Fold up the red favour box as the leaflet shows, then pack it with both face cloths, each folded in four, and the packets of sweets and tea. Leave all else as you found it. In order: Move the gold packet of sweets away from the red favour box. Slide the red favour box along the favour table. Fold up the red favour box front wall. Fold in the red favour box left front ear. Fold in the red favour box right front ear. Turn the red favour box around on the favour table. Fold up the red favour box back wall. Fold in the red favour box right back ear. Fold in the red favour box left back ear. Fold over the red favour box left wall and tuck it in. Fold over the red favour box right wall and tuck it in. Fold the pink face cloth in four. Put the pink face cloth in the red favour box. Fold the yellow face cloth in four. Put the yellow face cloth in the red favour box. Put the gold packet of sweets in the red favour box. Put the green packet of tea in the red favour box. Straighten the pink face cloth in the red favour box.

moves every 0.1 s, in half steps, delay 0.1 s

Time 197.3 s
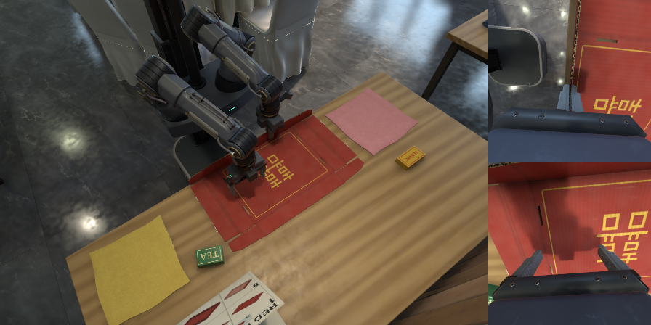C556 R487724376500600500583499556110e428638419 L509726429501600499555499417002e454636477

L502502498528500518500
L502500498530500519500
L502500498532500521500
L502500500532500519500
L502502500532500519500
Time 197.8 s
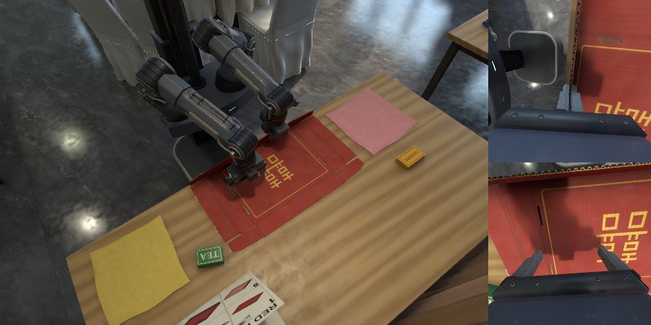C556 R487724376500600500583499556110e428638419 L509726428486597520553524419002e464642467

L504500500530500519500
L504500500528500518500
L502502500523500514500
L500502502515500509500
hold
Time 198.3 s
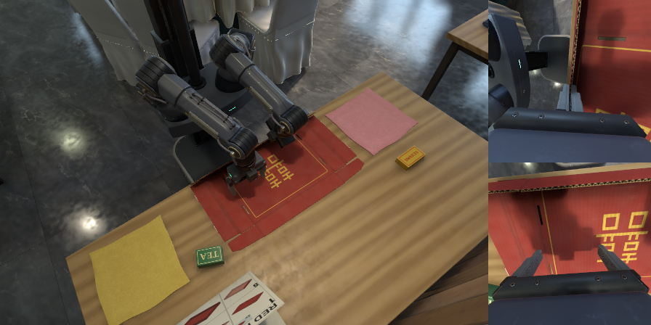C556 R487724376500600500583500556110e428638419 L510727427472586542547550428002e476652458

hold
hold
hold
L498500502493500495500
L498500504485500489500
L497496506476500484500
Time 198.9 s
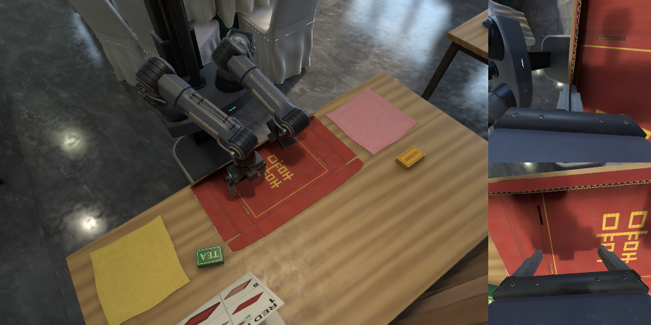C556 R487724376500600500583499556110e428638419 L510727427472586543547551428002e476653458

L497496508474500482500
L495496507472500480500
L496498504472500480500
L496498504472500480500
L497496506474500482500
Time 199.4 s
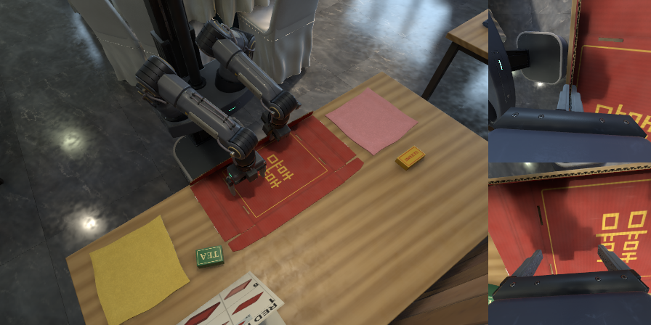C556 R487724376500600500583499556110e428638419 L509727428486597521554525419002e464642467

L499498506478500484500
L500500504483500487500
L500500502
L498498502498500498500
hold
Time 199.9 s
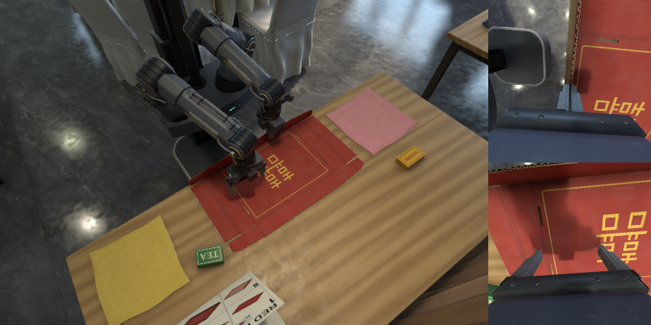C556 R487724376500600500583499556110e428638419 L509727429498600503555504417002e456637475

hold
hold
R500498502
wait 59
R509502505
R519506510
R533508515
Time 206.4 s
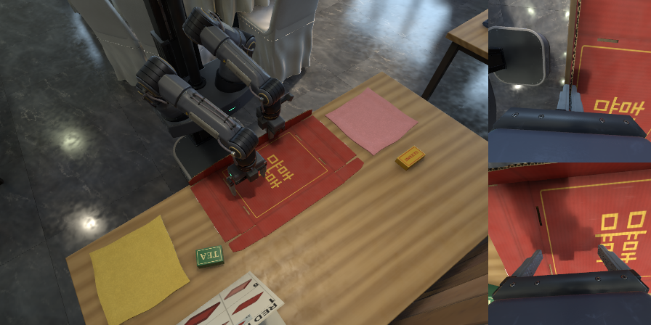C556 R489725376500600500583499556110e428639419 L509727429498600502555503417002e455637475

R540506517
R542506518
R544506520
R544508518
R544508518
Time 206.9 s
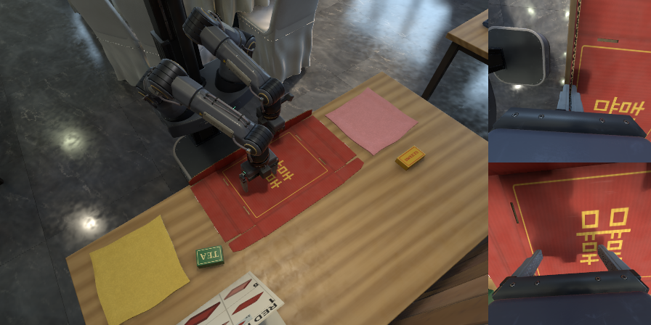C556 R499727380500600500583500556110e436642420 L509727429498600502555503417002e455637475

R544510518
R540510517
R531508513
R521504510
R511502507
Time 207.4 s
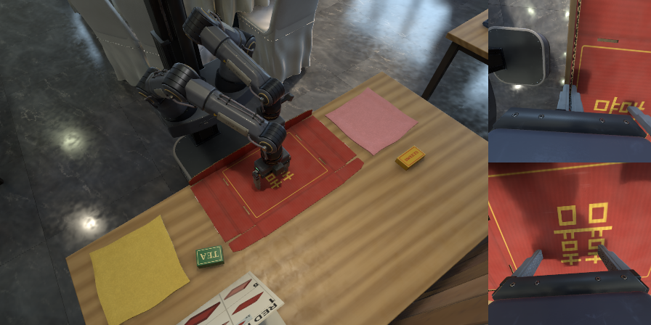C556 R509729384500600500583500556110e443647421 L509727429498600502555503417002e455637475

hold
hold
hold
R498502502
R500506502
R500512500
